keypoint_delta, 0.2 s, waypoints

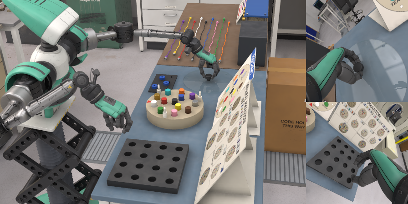R -166 858 1257, 0 100 0, 98 0 -19, 31, tips 15 24 124, 23 70 125, 6 70 125, -10 40 66, -22 39 59. L 220 1013 1906, 0 100 0, -97 0 23, 26, tips 15 -28 123, 24 -69 125, 6 -69 124, -10 -40 62, -21 -39 56. Base. Camera 1039, -3 52 86, 100 5 0

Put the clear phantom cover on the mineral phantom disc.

R500500500505500499496500501t500500500i501500500m500500500r500500500l500500500 L487447504513500496486500502t502476492i498512497m500514495r500500496l500500497 B500500500
